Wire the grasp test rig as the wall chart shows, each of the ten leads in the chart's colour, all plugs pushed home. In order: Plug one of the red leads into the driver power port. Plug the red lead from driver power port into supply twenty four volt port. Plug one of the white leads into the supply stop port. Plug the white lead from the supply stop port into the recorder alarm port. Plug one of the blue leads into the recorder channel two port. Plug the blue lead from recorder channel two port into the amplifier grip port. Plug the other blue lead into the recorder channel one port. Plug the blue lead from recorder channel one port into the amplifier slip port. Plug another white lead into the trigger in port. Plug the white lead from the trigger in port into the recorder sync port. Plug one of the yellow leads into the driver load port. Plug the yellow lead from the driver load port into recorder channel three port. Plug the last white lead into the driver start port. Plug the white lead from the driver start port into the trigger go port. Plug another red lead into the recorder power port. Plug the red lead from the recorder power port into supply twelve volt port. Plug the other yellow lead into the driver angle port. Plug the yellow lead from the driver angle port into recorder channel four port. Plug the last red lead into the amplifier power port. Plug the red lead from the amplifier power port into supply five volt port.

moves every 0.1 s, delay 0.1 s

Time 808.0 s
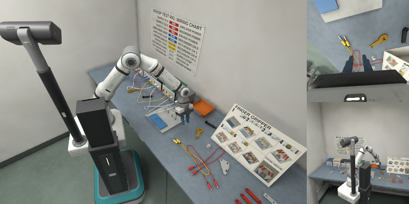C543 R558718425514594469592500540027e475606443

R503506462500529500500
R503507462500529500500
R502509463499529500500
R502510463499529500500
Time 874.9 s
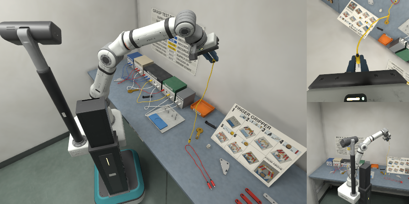C543 R570592412568571519428557541012e453595428

hold
hold
hold
hold
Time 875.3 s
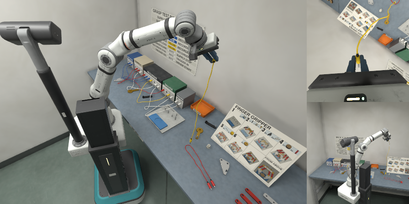C543 R570592412568571519428557541012e453595428

hold
hold
hold
hold
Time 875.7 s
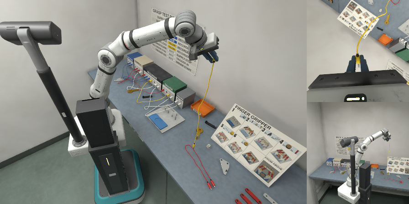C543 R570592412568571519428557541012e453595428

hold
hold
hold
hold
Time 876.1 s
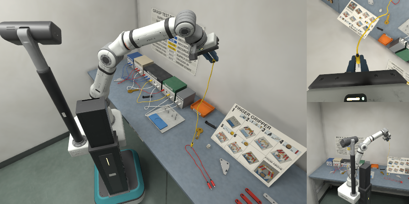C543 R570592412568571519428557541012e453595428

hold
hold
hold
hold
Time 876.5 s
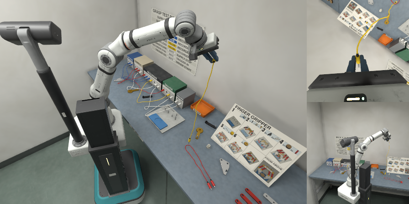C543 R570592412568571519428557541012e453595428

hold
hold
hold
hold
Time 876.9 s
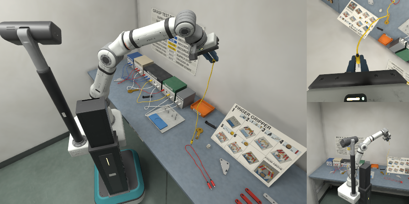C543 R570592412568571519428557541012e453595428

hold
hold
hold
hold
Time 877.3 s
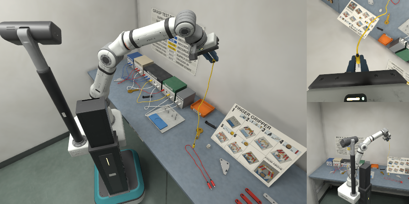C543 R570592412568571519428557541012e453595428

hold
hold
hold
hold
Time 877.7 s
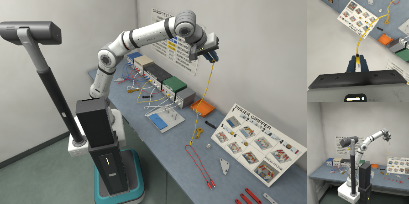C543 R570592412568571519428557541012e453595428

hold
hold
hold
hold
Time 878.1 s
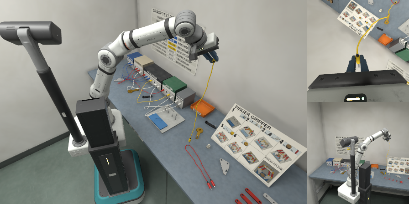C543 R570592412568571519428557541012e453595428

hold
hold
hold
hold
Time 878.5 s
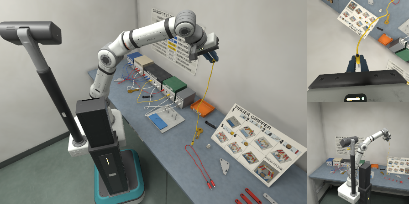C543 R570592412568571519428557541012e453595428

hold
hold
hold
hold
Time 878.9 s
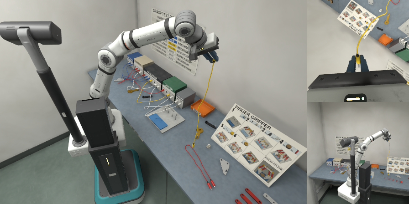C543 R570592412568571519428557541012e453595428

hold
hold
hold
hold
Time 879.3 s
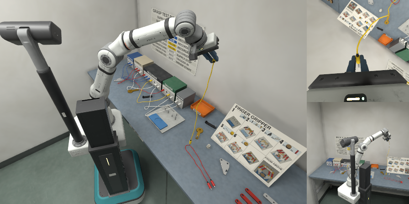C543 R570592412568571519428557541012e453595428

hold
hold
hold
hold
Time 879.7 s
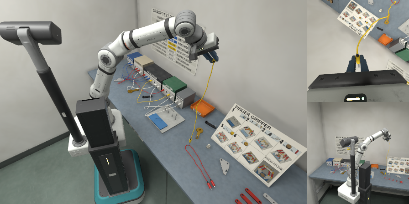C543 R570592412568571519428557541012e453595428

hold
hold
hold
hold
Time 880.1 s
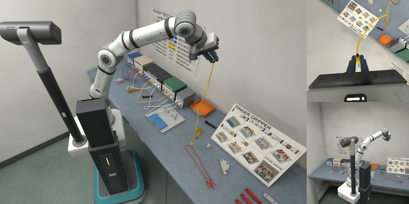C543 R570592412568571519428557541012e453595428

hold
hold
hold
hold
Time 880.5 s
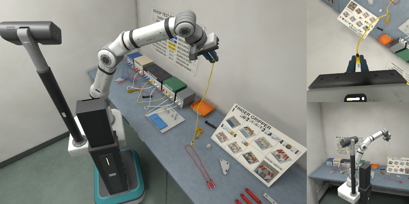C543 R570592412568571519428557541012e453595428

hold
hold
hold
hold
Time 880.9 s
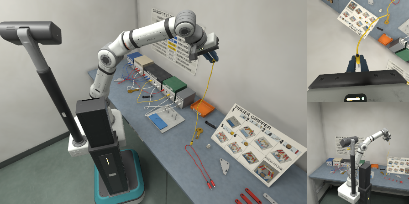C543 R570592412568571519428557541012e453595428

hold
hold
R491497509501500501500
R482494519501501502500
R477492523501502502500
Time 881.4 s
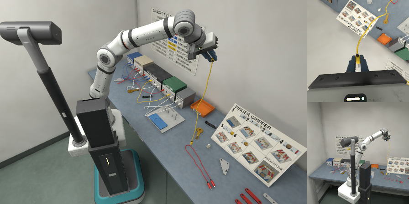C543 R568591414567572520428556541012e452594429

R478493523501502502500
R480494521502501503500
R478492522502501503500
R475490525502502503500
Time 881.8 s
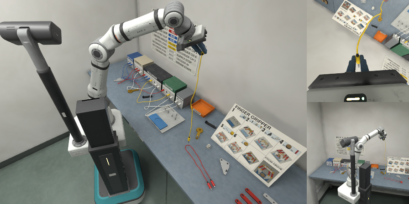C543 R558588424565573520427552545012e442590434

R471490530502503504500
R465491536503503505500
R459492542504503505500
R455494545504504505500
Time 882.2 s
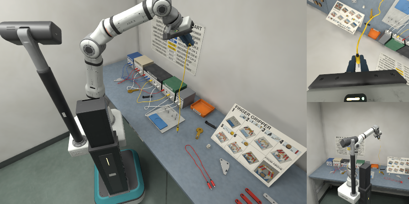C543 R545584439561576520427546550012e432588439

R455497546503504506500
R456499546503503506500
R456500546503503506500
R455500546503504506500
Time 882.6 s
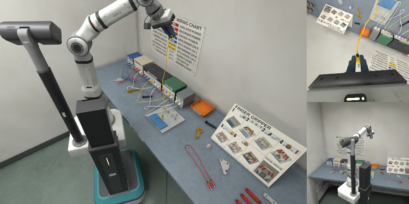C543 R528583457557580520427539556012e415587441

R456499546504504506500
R457500546504504506500
R456501546503504507500
R455502546503503507500
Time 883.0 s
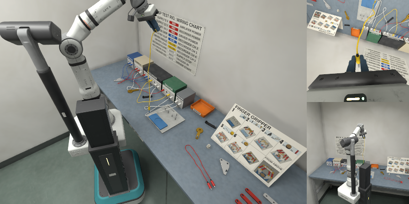C543 R506583479551584519428529563012e406587437

R456504546503503506500
R456508546503504506500
R457512546503504506500
R460514544503503506500
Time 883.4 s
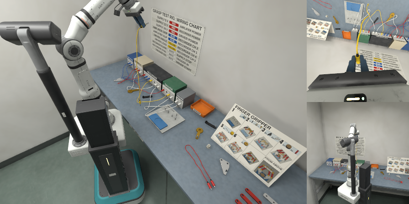C543 R486586499545587519431521569012e406587432

R463514540503503506500
R469512532502503505500
R475510526501502504500
R479511523501502504500
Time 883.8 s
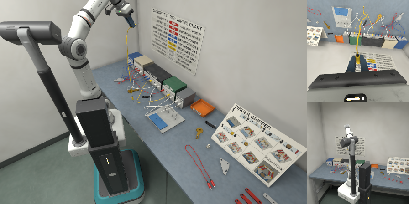C543 R471591514541589520433514573012e411587432

R480514523501502504500
R479520522501502504500
R479527521502502504500
R483540519502503505500
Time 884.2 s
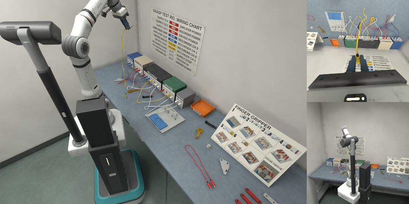C543 R462599524537591520435510576012e413587434

R489553515502504506500
R500559510502504506500
R510560504502504506500
R518559499501503504500
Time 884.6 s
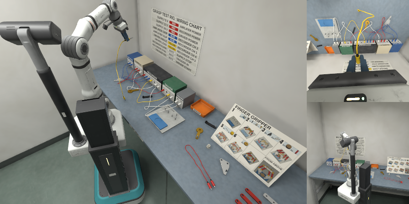C543 R460622530530593520439502580012e413587432

R523557496500502502500
R527556495500501501500
R529555494
R529554494
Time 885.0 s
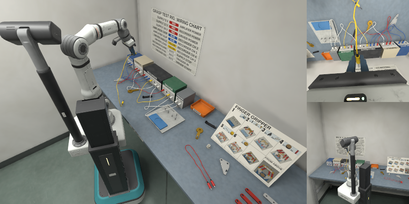C543 R470648529527594520442500581012e412587433

R529554494
R529555494
R530555494
R530554494
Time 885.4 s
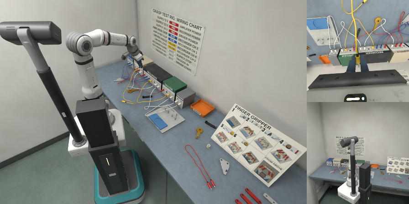C543 R483672526527594520442500581012e415587441

R529554494
R529555494
R530555495
R530554497
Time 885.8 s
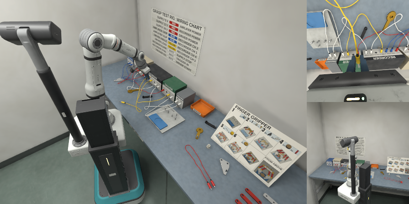C543 R494693524527594520442500581012e426588453

R530554499
R531554502
R531554506
R530551511
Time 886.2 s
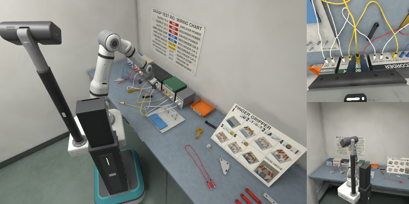C543 R509721523527594520442500581012e444594468

R528546514
R523536514
R517526511
R510513507
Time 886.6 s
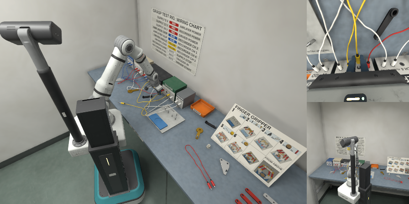C543 R520739528528594520442500581012e461607481

R504504503
hold
hold
hold
R505501503500500501500
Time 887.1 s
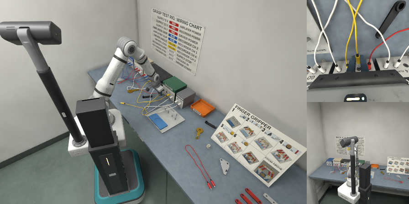C543 R522741529528594520442500581012e464610483

R509503505
R509503505
R506501504
R505499504
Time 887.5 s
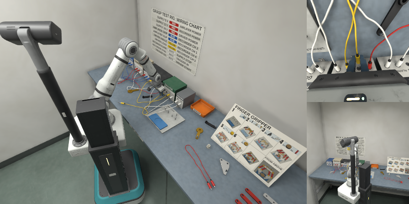C543 R524742531527594520442500581012e466611484

R506499504
R509500506
R513499509500500500500
R514499510
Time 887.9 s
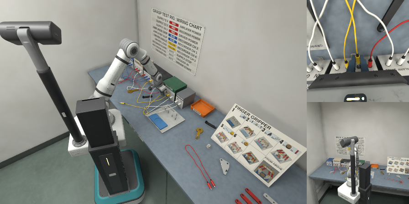C543 R527742533527594520442500581012e468613485

R514500510
R513500509
R514500510
R511500508
